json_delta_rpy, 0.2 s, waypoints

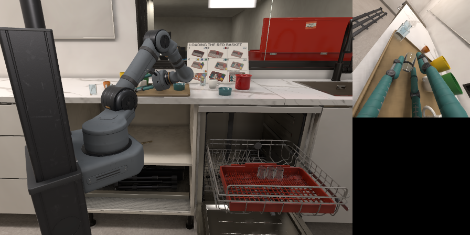R 357 435 738, -58 77 -26, -16 21 96, 42. Base. Camera -113 -624 958, 55 77 -33, 81 -58 0

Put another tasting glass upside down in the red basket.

{"arm": {"position": {"x": 1.2, "y": -0.8, "z": 9.0}, "rotation": {"roll": -0.1, "pitch": 0.1, "yaw": -0.2}, "grip": 0.03}}
